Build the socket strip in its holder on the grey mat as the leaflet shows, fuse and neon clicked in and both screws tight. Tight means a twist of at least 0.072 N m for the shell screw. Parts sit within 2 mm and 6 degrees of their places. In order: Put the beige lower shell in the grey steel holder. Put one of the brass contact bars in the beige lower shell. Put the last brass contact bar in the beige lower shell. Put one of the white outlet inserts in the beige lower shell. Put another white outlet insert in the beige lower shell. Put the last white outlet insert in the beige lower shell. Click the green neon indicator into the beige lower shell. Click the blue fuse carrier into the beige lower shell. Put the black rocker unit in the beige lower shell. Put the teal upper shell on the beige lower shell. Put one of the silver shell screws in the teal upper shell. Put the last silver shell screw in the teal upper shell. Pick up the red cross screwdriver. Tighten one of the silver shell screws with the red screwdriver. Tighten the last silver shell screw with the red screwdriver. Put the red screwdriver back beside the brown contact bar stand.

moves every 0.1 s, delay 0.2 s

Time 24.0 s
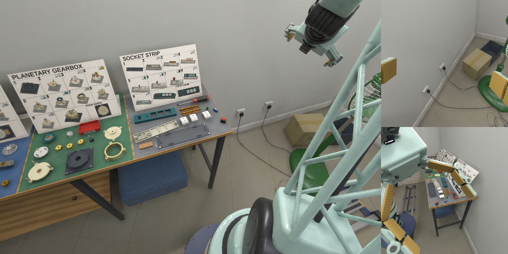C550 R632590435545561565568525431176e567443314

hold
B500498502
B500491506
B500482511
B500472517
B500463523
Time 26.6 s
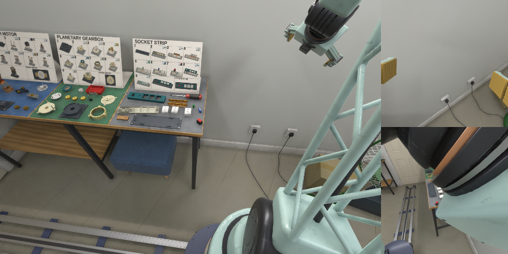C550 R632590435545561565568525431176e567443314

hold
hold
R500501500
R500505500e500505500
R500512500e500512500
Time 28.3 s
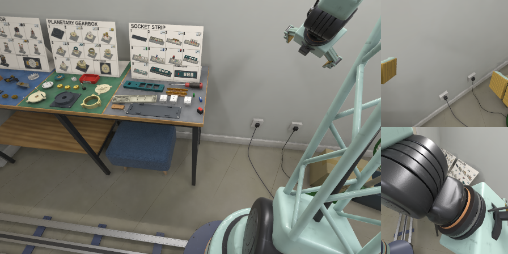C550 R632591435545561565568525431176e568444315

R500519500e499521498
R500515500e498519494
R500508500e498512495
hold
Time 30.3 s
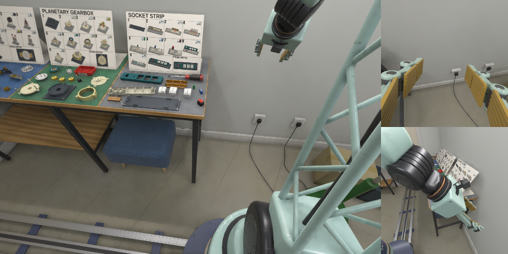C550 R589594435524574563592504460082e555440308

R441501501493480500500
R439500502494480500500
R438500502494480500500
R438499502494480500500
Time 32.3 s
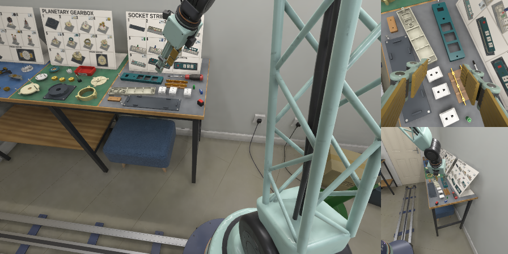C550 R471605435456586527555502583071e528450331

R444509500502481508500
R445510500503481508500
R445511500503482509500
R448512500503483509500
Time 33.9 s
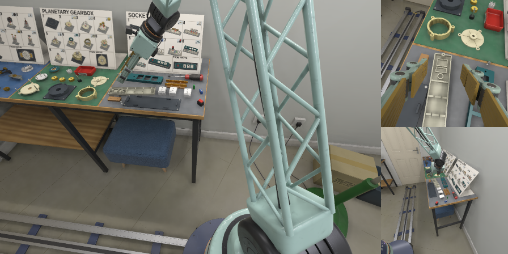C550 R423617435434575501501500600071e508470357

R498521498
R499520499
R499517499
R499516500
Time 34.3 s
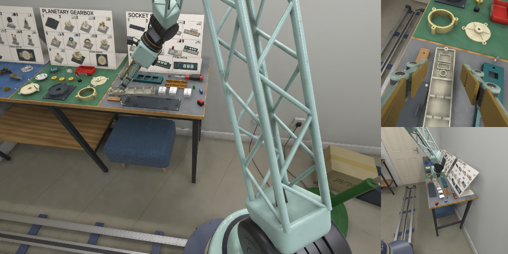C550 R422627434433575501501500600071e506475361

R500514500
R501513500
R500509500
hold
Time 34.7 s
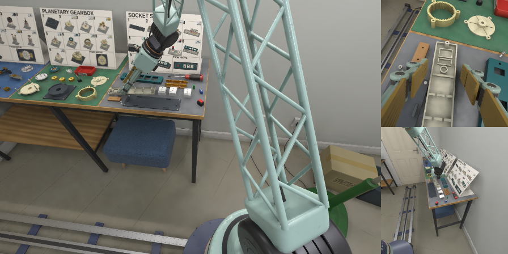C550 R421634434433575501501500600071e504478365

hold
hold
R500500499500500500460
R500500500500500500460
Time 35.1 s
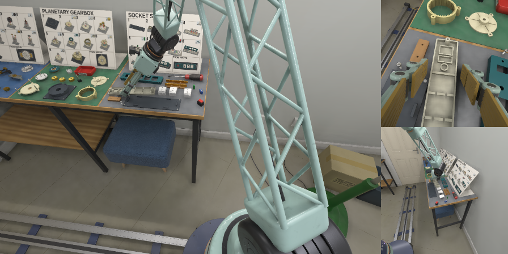C550 R421636434433575501501500600071e504480366

R501500500500500500460
R501500500500500500460
R500500500500500500490
R499500500500500500490
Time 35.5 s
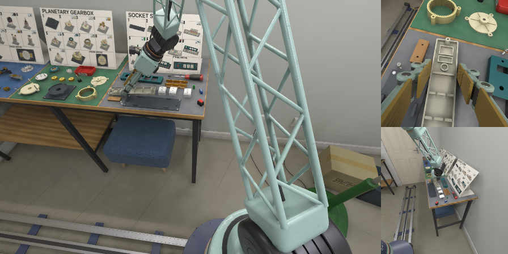C550 R421636434433575501501500600054e504479366

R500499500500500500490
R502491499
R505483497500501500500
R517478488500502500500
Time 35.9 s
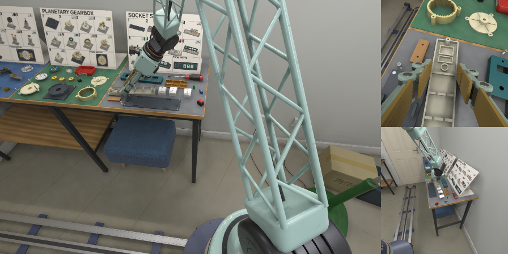C550 R421636434433575501501500600053e504479366

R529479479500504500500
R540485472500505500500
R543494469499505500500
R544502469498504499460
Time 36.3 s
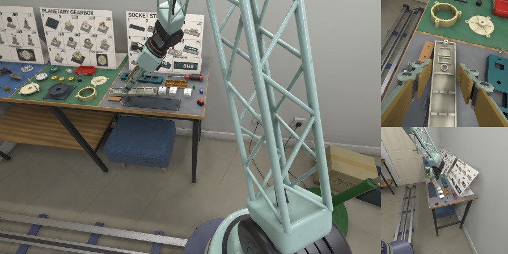C550 R428628430433574504505499600054e509472358

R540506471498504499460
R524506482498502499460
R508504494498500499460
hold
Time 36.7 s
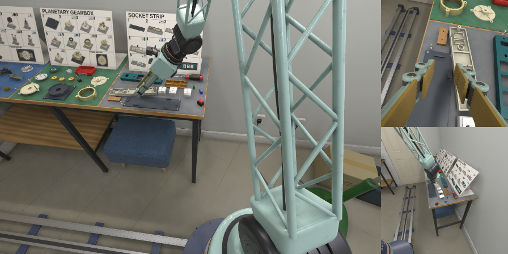C550 R445627417433574510514499599040e518463351

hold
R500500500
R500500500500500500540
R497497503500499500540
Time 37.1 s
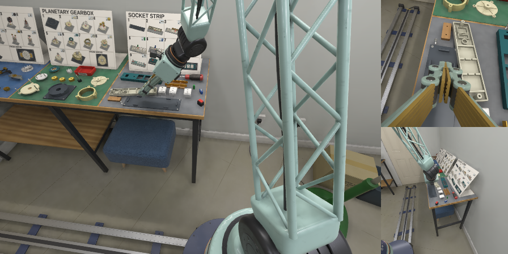C550 R447628415433574509514500599000e519463351

R494494507499498500540
R487493514497496500540
R480495521496494500540
R474498528495492500536
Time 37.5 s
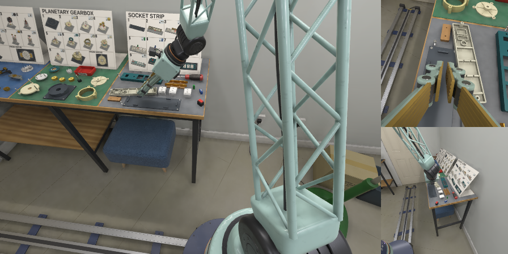C550 R446627417433574508513501599015e519463351

R472501531494491500500
R476506527495492500500
R481510520497494501500
R488507511499497502500
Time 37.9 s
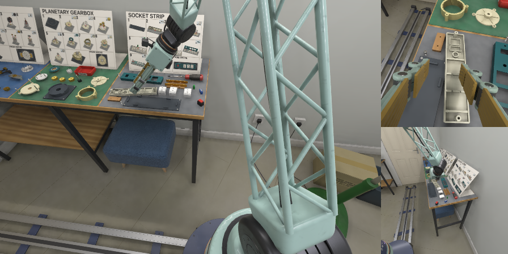C550 R437625427434575495502508600066e514471360

R495504505
hold
hold
R500506500
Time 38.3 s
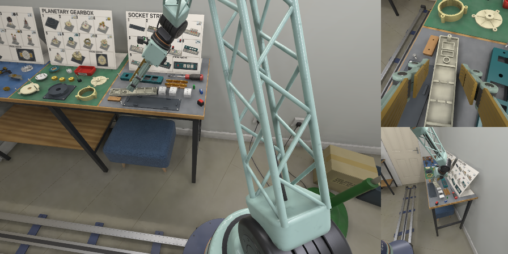C550 R431628433435575487495512599066e511478367

R500512500
R500517500501501500500
R500515500
R500509500
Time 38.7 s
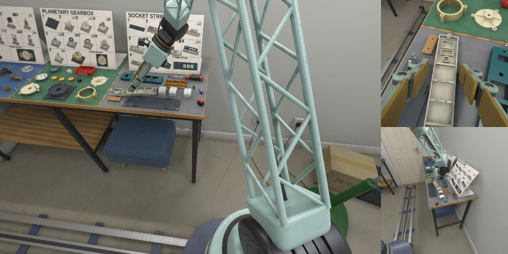C550 R432631433434574488495511599066e511479368

hold
hold
hold
R500500500500500500460
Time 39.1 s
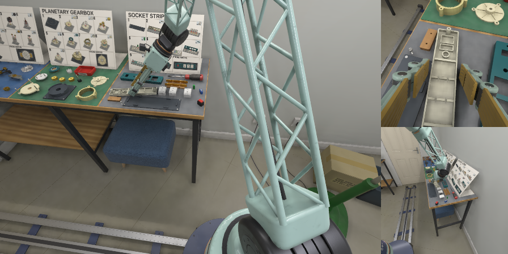C550 R432635433434574489496511599066e510481370

R500500500500500500460
R500500500500500500460
hold
R500500500500500500460
R500500500500500500490
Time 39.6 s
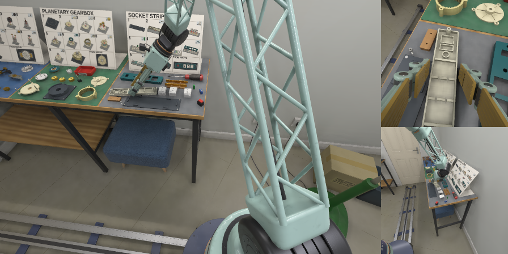C550 R432635433434574490496511599057e510481370

R500500500500500500490
R500500500500500500490
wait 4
R501491499
R504482497
R515475489502503500500
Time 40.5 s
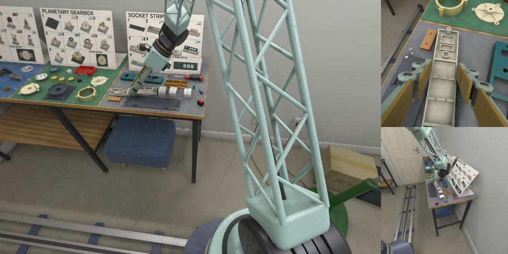C550 R432635433434574490496511599053e510481370

R526477480503505500500
R536483472504507500500
R541492469504507499500
R541503468503507499500
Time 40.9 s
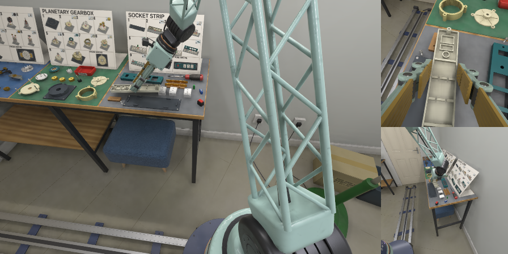C550 R439625427433574497502506600053e515472362

R538511470503506499500
R527518479501504498500
R516519487500502498500
R506514495
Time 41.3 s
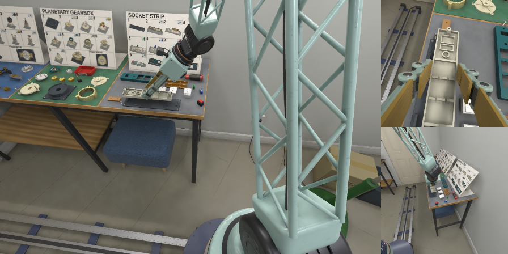C550 R455627414433574509513500599053e524462350

hold
hold
hold
R500501500
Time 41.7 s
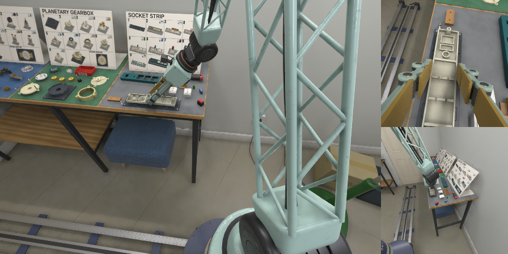C550 R458632412434575509514500599053e525463352

R500503500
R500505500
R500505500
R500505500
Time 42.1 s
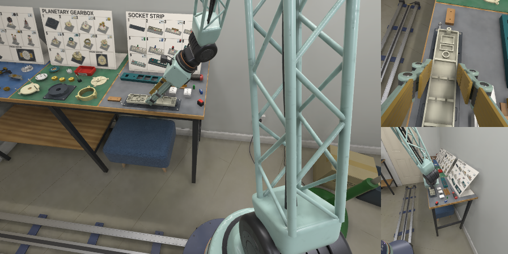C550 R458632412434575509514500599053e525463352

R500505500
R499504500
hold
hold
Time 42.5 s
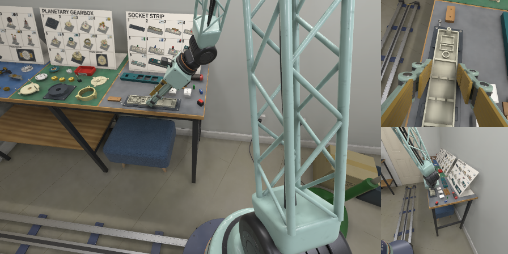C550 R458634412434575510514500599053e524465354

R500501500500500500515
R500501500500500500509
hold
hold
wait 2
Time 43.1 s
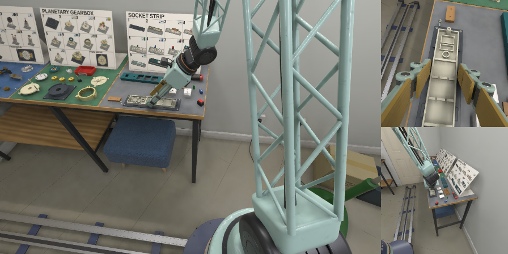C550 R458635412434575510515500599062e524465354

R500496500
R500489500
R500487500
R500492500
hold
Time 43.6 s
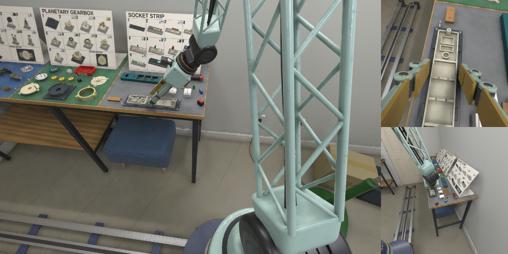C550 R458633412434575510514500599062e524464353

hold
R505495506500500500460
R511491513500500500460
R521490523500500500460
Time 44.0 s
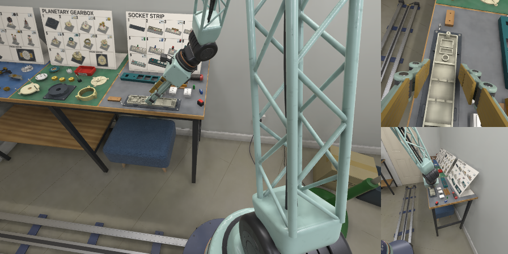C550 R458631412434575510514500599062e525462351

R528493531500500500468
R534495538
R536497540500500499500
R536499541
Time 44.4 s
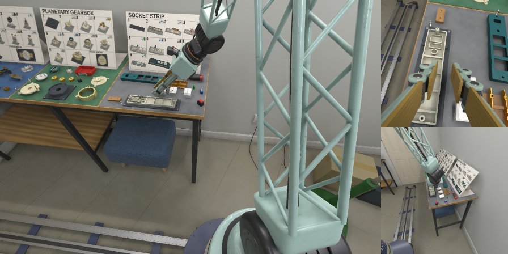C550 R466627421434575510514500599022e530463352

R535501540
R530505534500501499500
R523506526
R512504514
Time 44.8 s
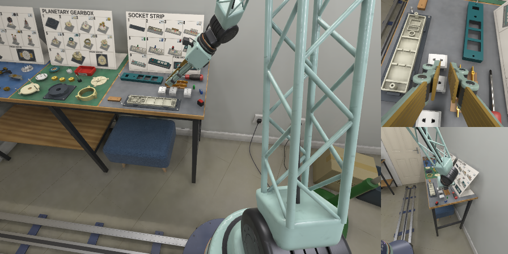C550 R481627437435575509514500599019e540467360

R504502505
hold
hold
hold
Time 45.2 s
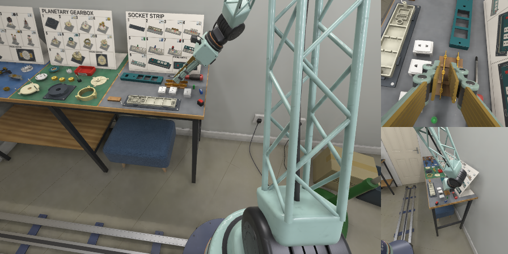C550 R488628444435576508514501599019e544471364

hold
R500505500
R500510500
R499513500
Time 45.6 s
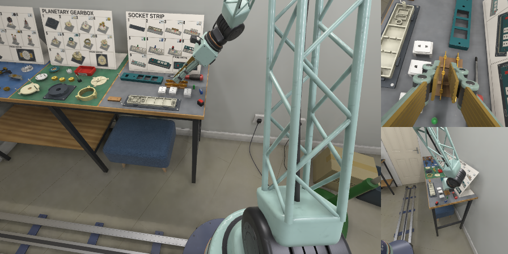C550 R487628444435576509515500599019e543471364

R499512499
R500508500
hold
hold
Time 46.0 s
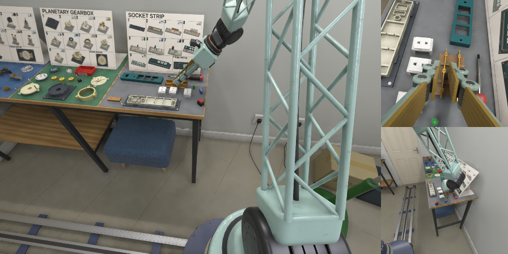C550 R487633444435576509515500599019e543473367

hold
R500500500500500500482
hold
hold
hold
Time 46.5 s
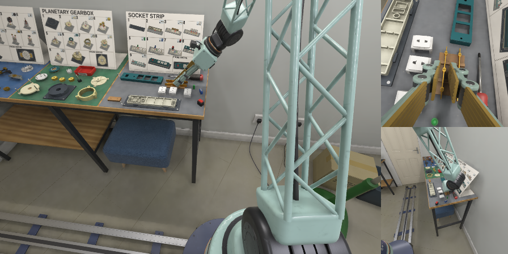C550 R487633444435576509515500599019e543473367

hold
hold
R500499499
R499492497
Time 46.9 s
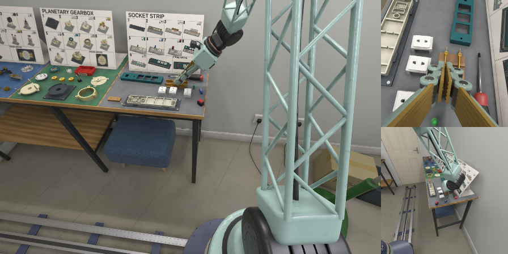C550 R487634444435576509515500599001e543473367

R496484493
R488483478
R480489464
R475494453
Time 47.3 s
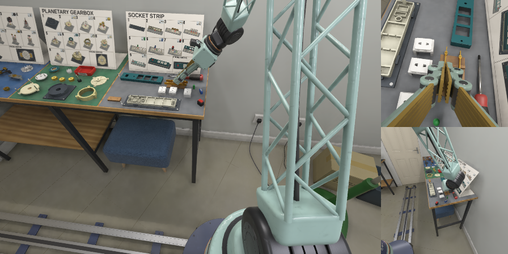C550 R487630443435576510515500599001e543471364

R474497450
R473500451
R474502453
R479505463
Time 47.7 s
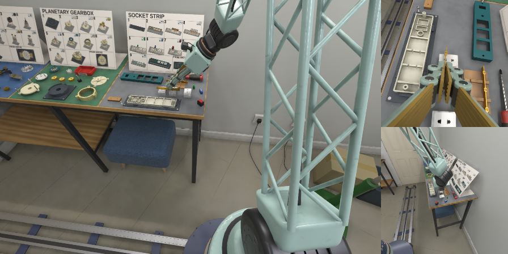C550 R477627425436576512516499599001e537463353

R486507473
R493506487
R498502496
hold
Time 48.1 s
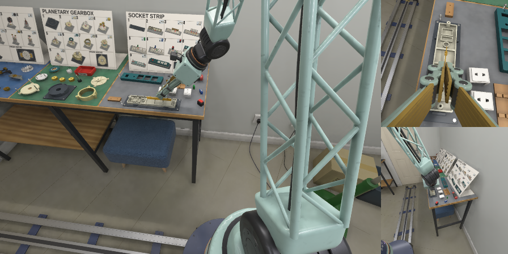C550 R468629409436576511516499599001e531459347

R500500501500499500500
hold
R499501500
R499503500
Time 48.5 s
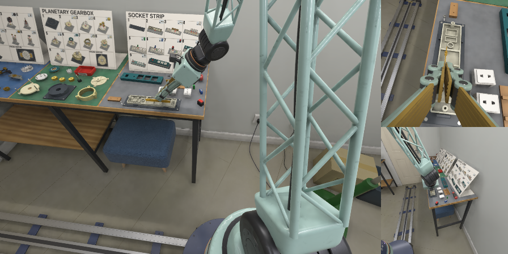C550 R467629408436576509514500599001e530460348

R499504500
R500505500
R500505500
R500505501
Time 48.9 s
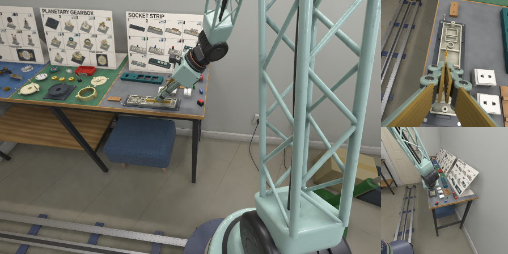C550 R467630408436576509514500599001e530460349

hold
R500503500
hold
hold
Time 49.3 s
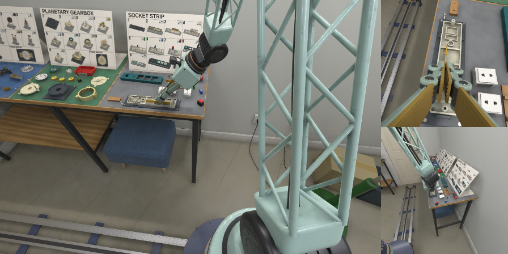C550 R467632409435576509514500599001e530461350

R499496500
R500490500
R500491500
hold
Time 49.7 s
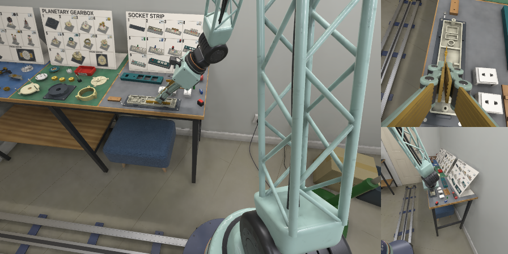C550 R467632408435576509514500599001e530461350

hold
hold
R500501500
R500502500
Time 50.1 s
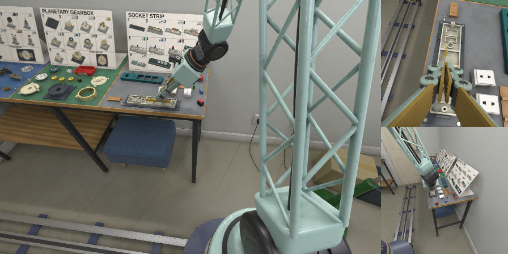C550 R467630409436576509514500599001e530460348

R500504500
R500505500
R500505500
R500505500
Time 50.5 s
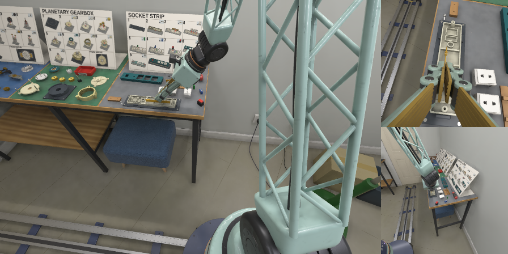C550 R467631409436576509514500599001e530460349

hold
hold
hold
hold
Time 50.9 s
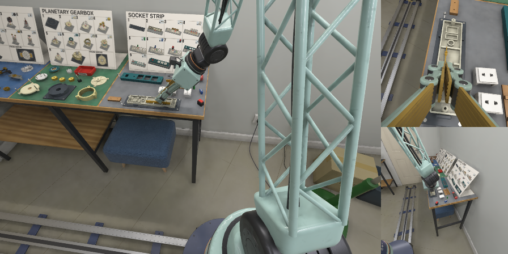C550 R467632409435576509514500599001e530461351

R500501500500500500514
R500501500500500500512
hold
hold
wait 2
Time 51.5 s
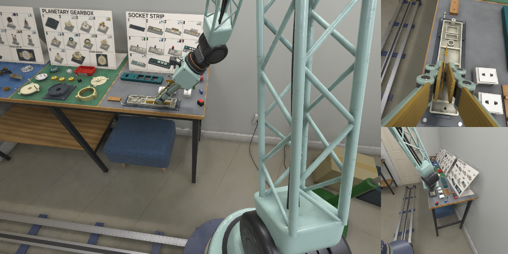C550 R467632409435576509514500599017e530462351

R500499501
R502495505
R505491511
R511490523
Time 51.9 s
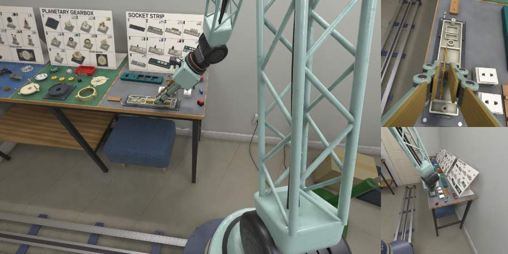C550 R467632409435576509514500599018e530462351

R516491533
R519493541
R520495543500500501500
R520497545
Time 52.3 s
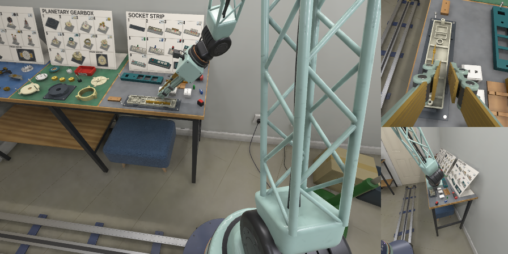C550 R471629417436576509514500599018e533462351

R521498545
R521499545
R520501544
R516504537
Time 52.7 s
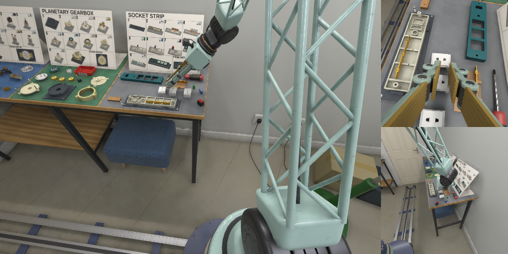C550 R480627435435576508513501599018e539467360

R512505528
R506504515
R502501505
hold
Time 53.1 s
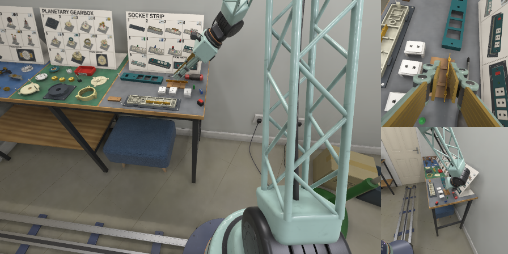C550 R488628451435576507513501599018e544474368

hold
R499505499
R499510500
R500513500
